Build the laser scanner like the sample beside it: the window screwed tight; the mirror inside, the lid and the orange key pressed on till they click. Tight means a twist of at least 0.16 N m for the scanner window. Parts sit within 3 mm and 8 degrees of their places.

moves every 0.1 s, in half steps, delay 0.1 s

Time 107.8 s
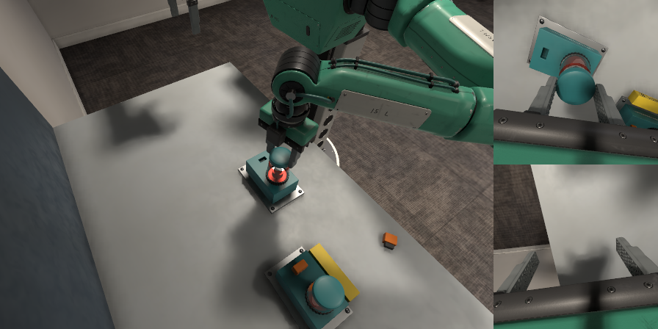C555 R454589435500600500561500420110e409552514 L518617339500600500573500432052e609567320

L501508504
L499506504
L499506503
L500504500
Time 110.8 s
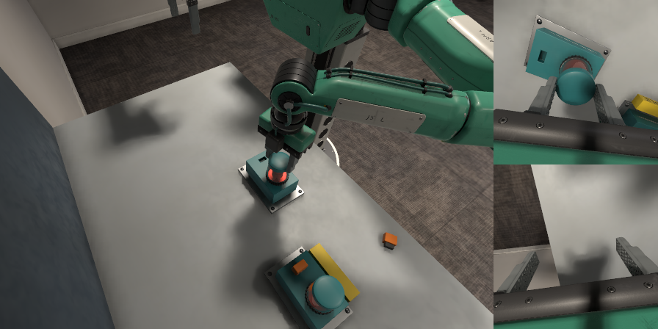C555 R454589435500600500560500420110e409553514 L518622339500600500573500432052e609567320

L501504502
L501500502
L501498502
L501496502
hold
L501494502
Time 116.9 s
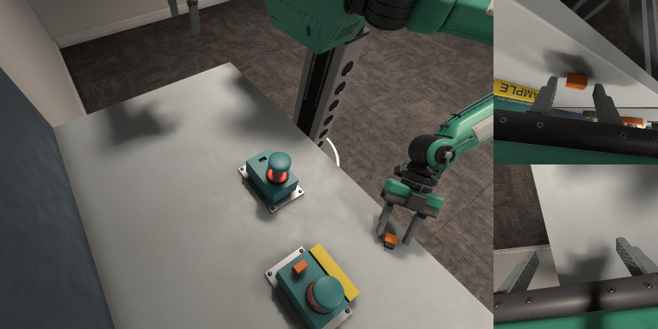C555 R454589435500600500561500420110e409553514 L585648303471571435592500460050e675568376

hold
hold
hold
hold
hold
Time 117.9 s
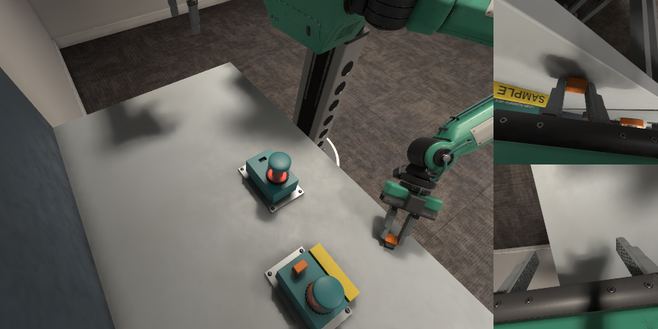C555 R454589435500600500561500420110e409553514 L584649302471571435592500460027e675569375

hold
hold
hold
L499484503501502497500
L497470503501504496500
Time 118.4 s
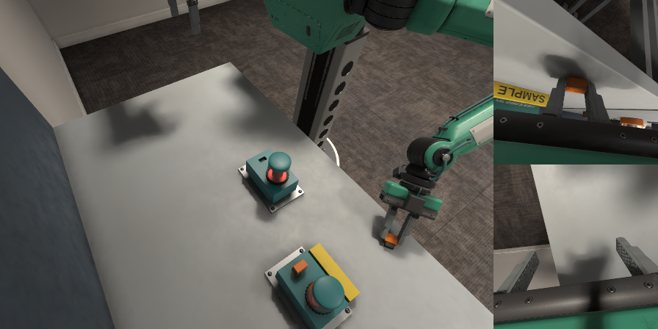C555 R454589435500600500561500420110e409553514 L585649302471571435592500460027e675569376

L495458504500504494500
L491450505500506492500e502480499
Re500500500 L484450509501510489500e495476491
Re500502500 L479452513500514485500e490472480
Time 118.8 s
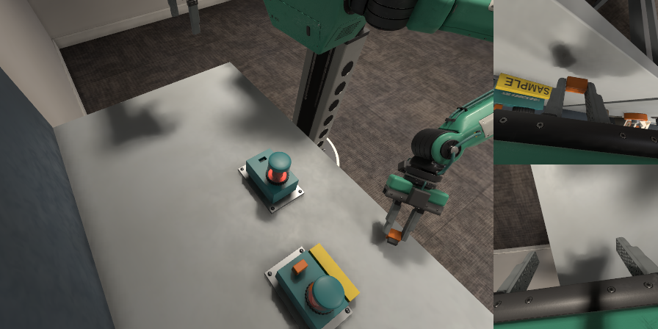C555 R454589435500600500561500420110e409553514 L583641303472572437590496456027e675564375

L469456516500518481500e485472471
L465462517501518477500e480482462
L467466521501520477500
L467466523501520477500
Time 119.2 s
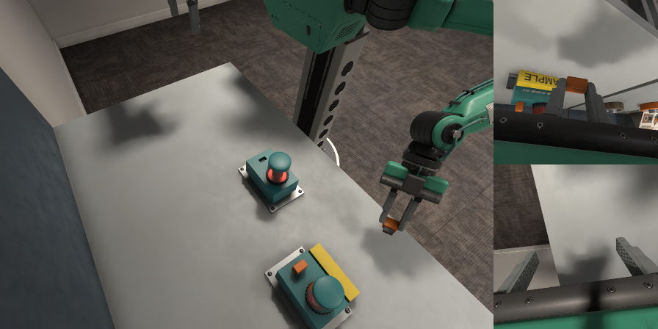C555 R454589435500600500561500420110e409553514 L577632305475577441583485446027e672558370

L467464523503520476500
L467464521503520476500
L465464523501522477500
L463464524501522477500
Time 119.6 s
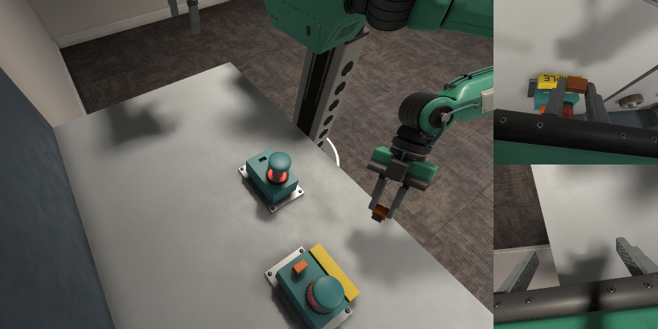C555 R454589435500600500561500420110e409553514 L570624310481582446569472433027e668556362

L463464524501520477500
L461464523501520477500
L460464521501520477500
L460464521501520477500
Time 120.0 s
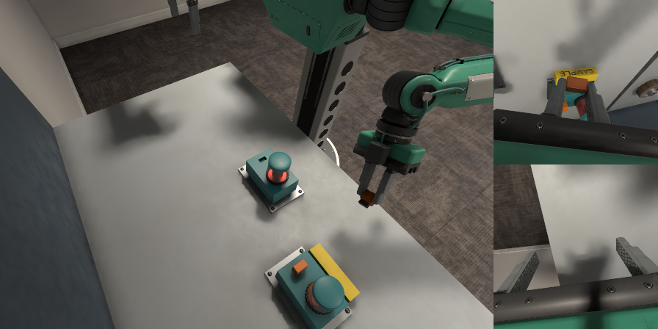C555 R454589435500600500561500420110e409553514 L561617314487585449551462423027e660558352

L463464522501520477500
L468468525501520477500
L468476527501520477500
L465482530501520477500
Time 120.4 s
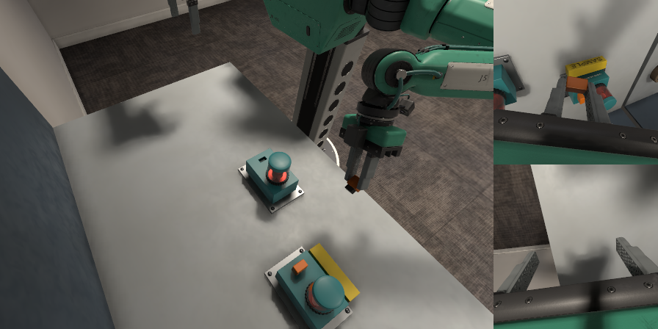C555 R454589435500600500561500420110e409553514 L553610319495588452531456416027e649561341

L462490533503520476500
L460494533503520476500
L461498535501520477500
L461498537501520477500
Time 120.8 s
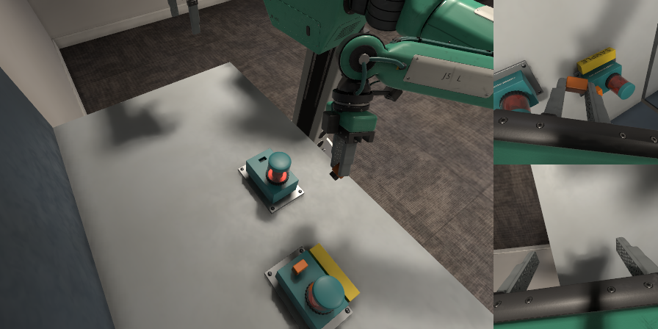C555 R454589435500600500561500420110e409553514 L545608325504589454510454412027e634564330

L462498539501520477500e415508462
L463498537501520477500e412504467
L464500538504520478500e414502472
L462500539504520478500e411484475
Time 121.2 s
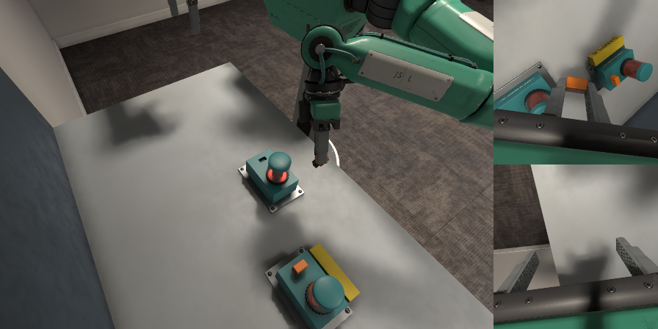C555 R454589435500600500561500420110e409552514 L537608332512588454488455412027e615566322

Re500498500 L459498538501522477500e406460481
L459498536501522477500e404452488
L459496538503520476500e407452491
L461494537503520476500e407456497
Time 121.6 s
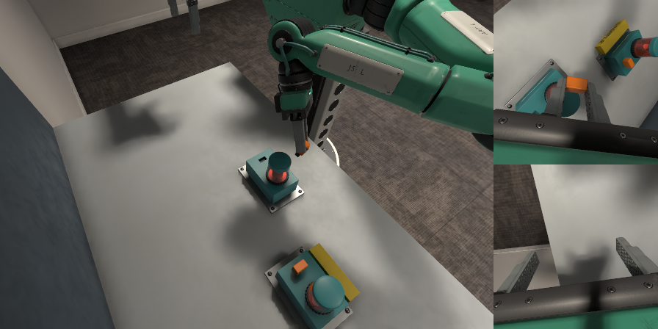C555 R454589435500600500561500420110e409553514 L528608340520586453466461415027e596559318

L463496535502520479500e413462502
L465498534502520479500e414464508
L465496534501520477500e414464512
L465498534503522476500e419468515
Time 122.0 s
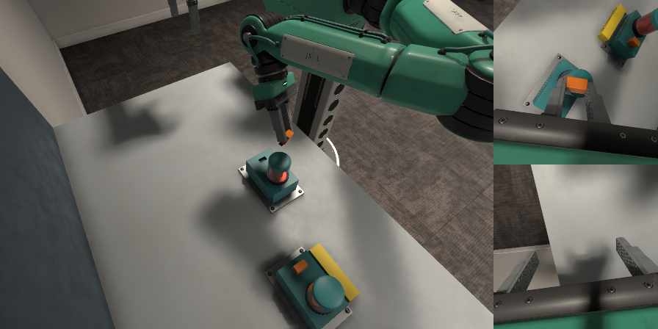C555 R454589435500600500561500420110e409552514 L519608347528582450447470421027e577550318

L467504529504522478500e426470519
L471510522502520479500e431466521
L478518515502520479500e436468524
L485524511502520479500e443474524
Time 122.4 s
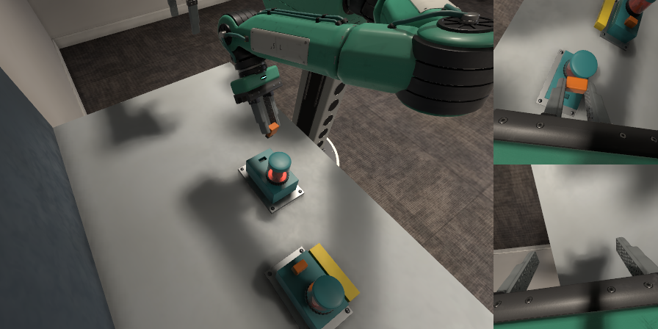C555 R454589435500600500561500420110e409552514 L512609353534578447431482430027e560543322

L489532505503520476500e448480522
L492538500504520478500e451484524
L495542497502514485500e458488521
L499546496500508492500e464494518
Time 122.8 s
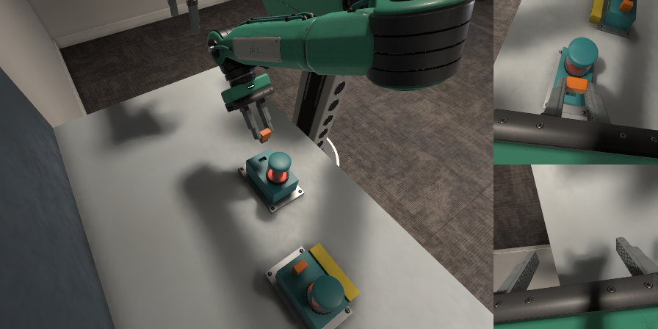C555 R454589435500600500561500420110e409552514 L509616354539572443419497441027e548538327

L501546497e472508511
L504544499
L504536499
L504522499
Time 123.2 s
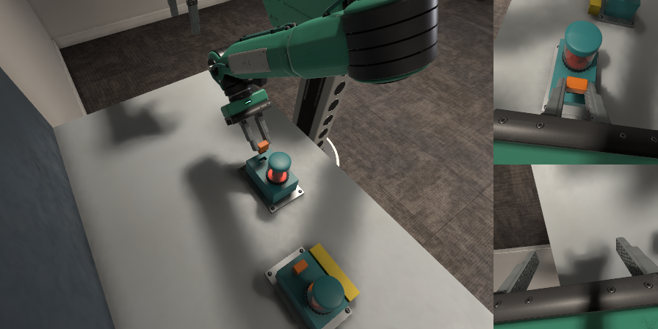C555 R454589435500600500561500420110e409552514 L508626353540570441417500444027e542539329

L503510501
hold
hold
hold
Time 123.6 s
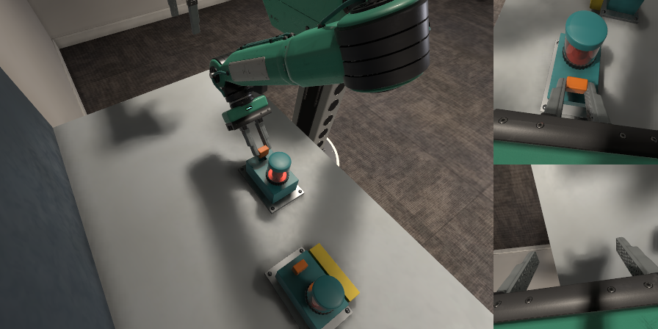C555 R454589435500600500561500420110e409552514 L509630353540571441417500444027e542541329

L502502499
L503504497
L503506497
L502506499
hold
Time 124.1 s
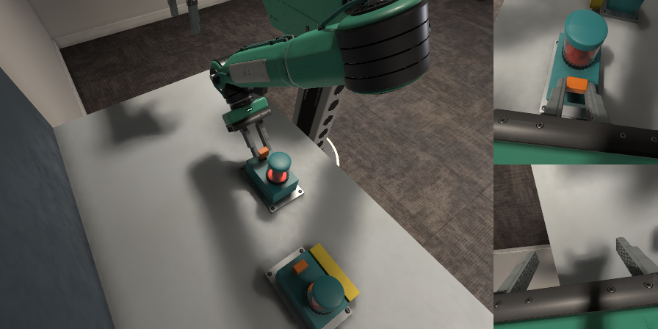C555 R454589435500600500561500420110e409552514 L509631352540571441417500444027e542542329

L503502501
hold
hold
hold
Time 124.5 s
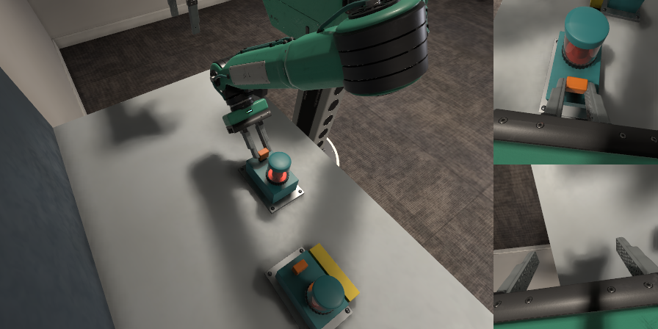C555 R454589435500600500561500420110e409552514 L509632352540571441417500444027e542542329

hold
L503500501
L503502501
L501504502
hold
L501502502
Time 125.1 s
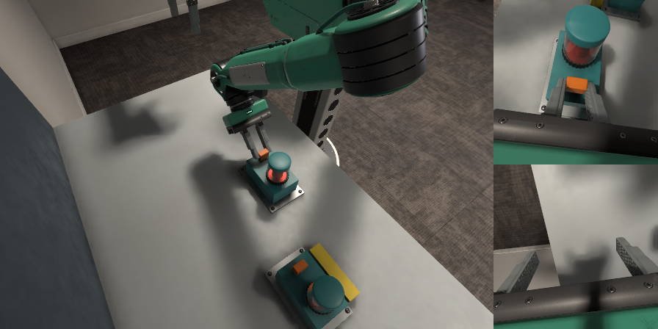C555 R454589435500600500561500420110e409552514 L509632352540570441417500444027e541543329

L501504502
hold
L501504502
L501506504
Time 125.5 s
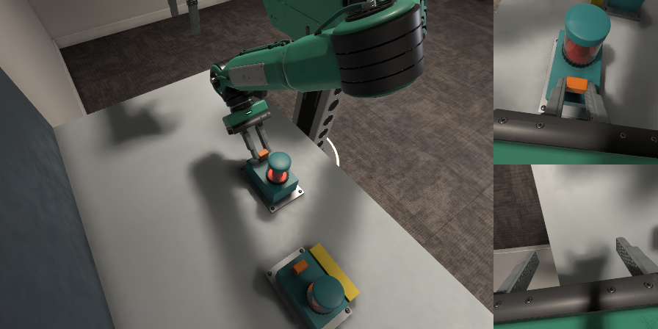C555 R454589435500600500561500420110e409552514 L509633352540570441417500444027e541543329

L501506504
L501508504
L503508503
L503508503
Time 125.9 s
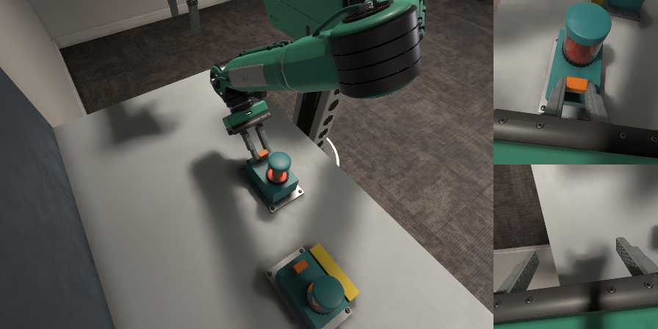C555 R454589435500600500561500420110e409552514 L509633353540570440417500444027e540544329

hold
hold
hold
L501506504
hold
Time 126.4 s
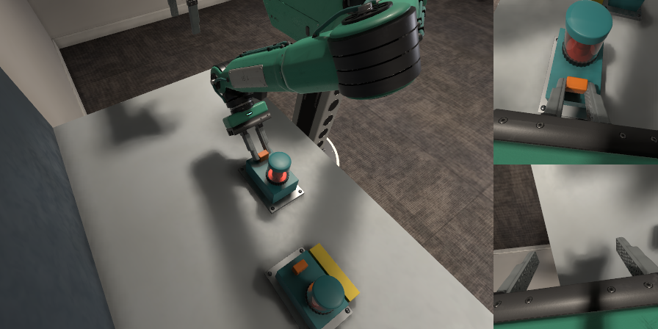C555 R454589435500600500561500420110e409552514 L509634353540570441417500444027e540544329

L503506501
L503506501
L503508501
hold
L504508499
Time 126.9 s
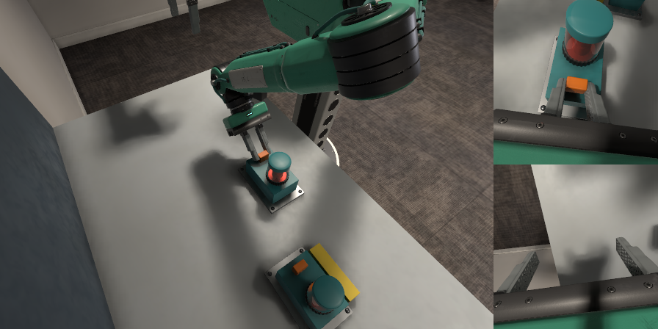C555 R454589435500600500561500420110e409552514 L509634353540570440417500444027e540544329

L504510499
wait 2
L504512499
hold
L506514500
hold
L504512501
L503510501
L503508501
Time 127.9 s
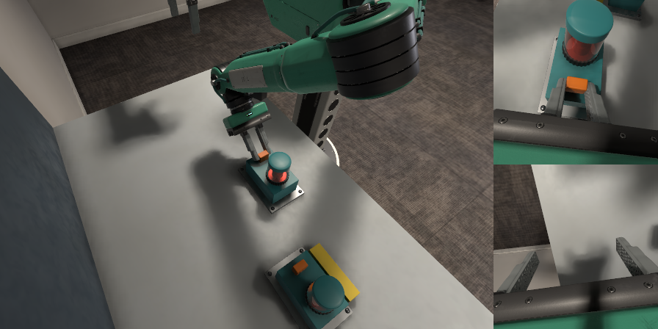C555 R454589436500600500561500420110e409552514 L509634353540569440417499444027e540545329

L503506503
L501504504
L501502504
hold
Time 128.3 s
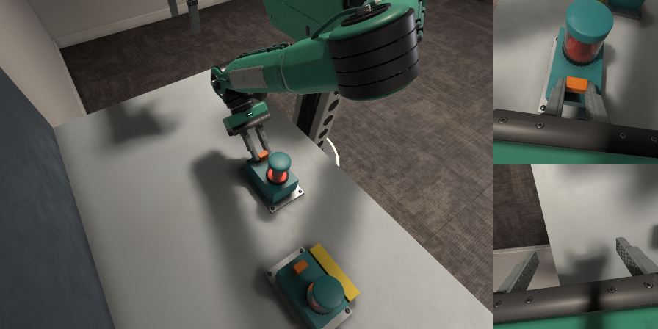C555 R454589435500600500561500420110e409552514 L509634353540570440417500444027e540545329

L501500504
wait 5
L501498504500500500500
hold
hold
L501496502
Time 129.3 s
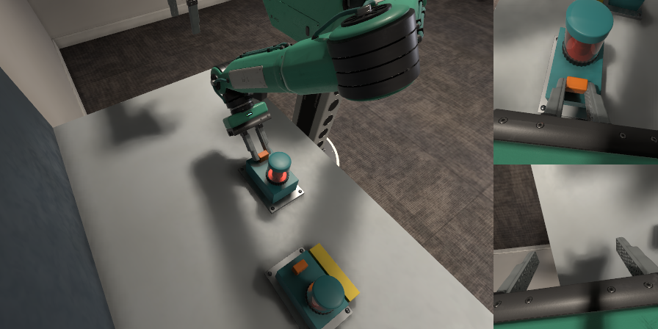C555 R454589435500600500561500420110e409552514 L509634353540570441417500444027e540544329

hold
hold
L501494502
hold
hold
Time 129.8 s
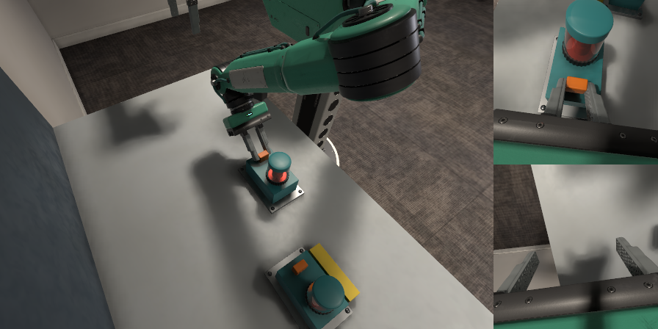C555 R454589435500600500561500420110e409552514 L509634353540570441417500444027e541544329

hold
L501496504500500500515
L501496504500500500503
L503498501497500499521
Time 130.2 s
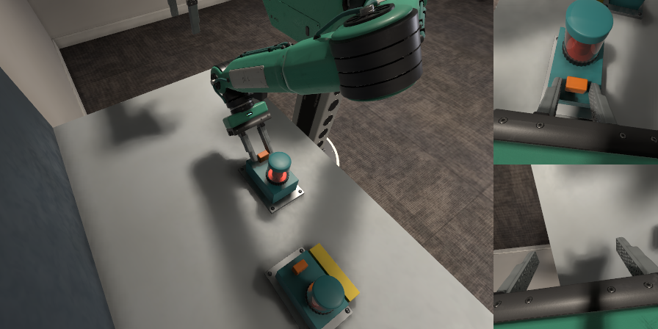C555 R454589435500600500561500420110e409552514 L509634353540571441417500444041e541544329

hold
L503500501500500500500
hold
L503498501500500500510
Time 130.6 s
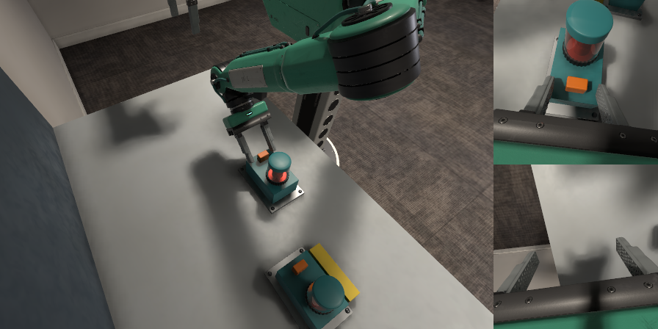C555 R454589435500600500561500420110e409552514 L509634353540570441417500444060e540544329

hold
L501498502500500500503
L497490505
L494480508500500500504
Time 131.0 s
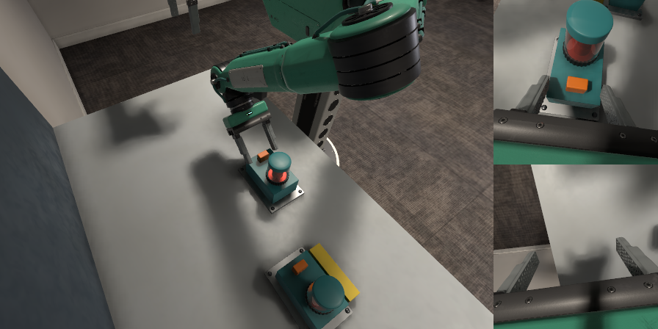C555 R454589435500600500561500420110e409552514 L509634353540570441417500444073e540544329

L492470513
L489462518501500502503e491478511
L486458517503500503500e499472509
L482456516508500506503
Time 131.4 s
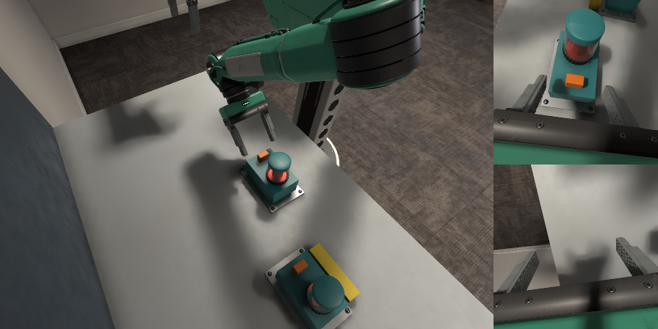C555 R454589435500600500561500420110e409552514 L506627356539571441417500444079e539541330

L479454513516500510500
L478454511521500512503
L478456509523500514500
L475458506524500516503
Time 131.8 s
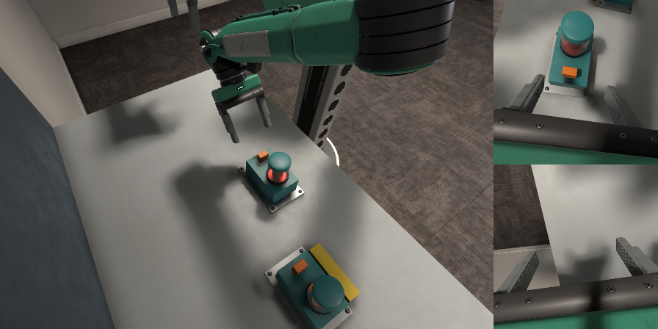C555 R454589435500600500561500420110e409552514 L501617358533580451417500444085e545535329

L472458504524500516500
L473456506522500516500
L476460505519500515500
L480464504518500511500e525492494
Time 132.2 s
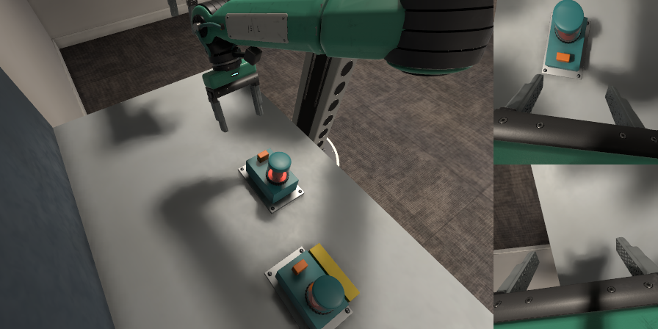C555 R454589435500600500561500420110e409552514 L495608359523591465417500444088e554533326

L485472505513500508500
L491480505509500508500
L495490504
hold
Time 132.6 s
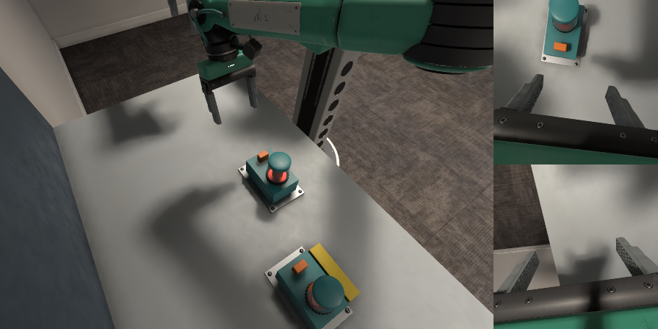C555 R454589435500600500561500420110e409552514 L492603360517595474417500444088e559532325

hold
L503498501
L503498501
hold
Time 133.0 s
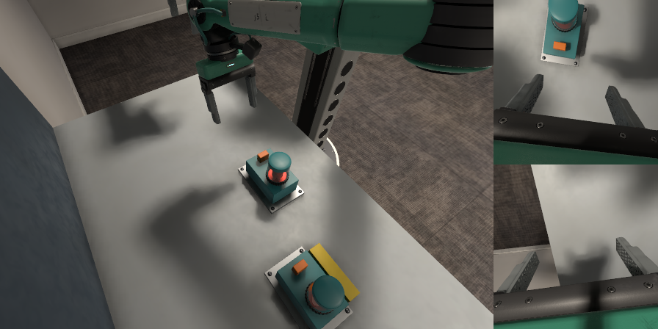C555 R454589435500600500561500420110e409552514 L492603360517595474417500444088e559532325

hold
hold
hold
hold
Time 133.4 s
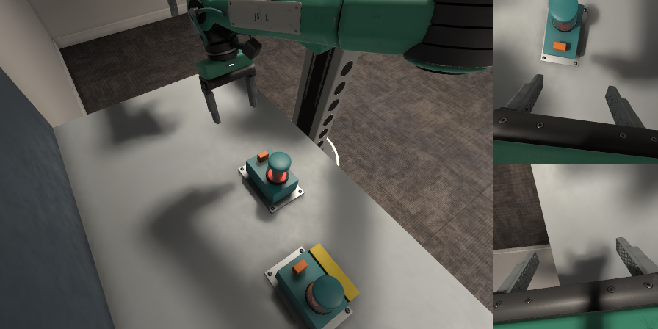C555 R454589435500600500561500420110e409552514 L492603360517595474417500444088e559532325

done
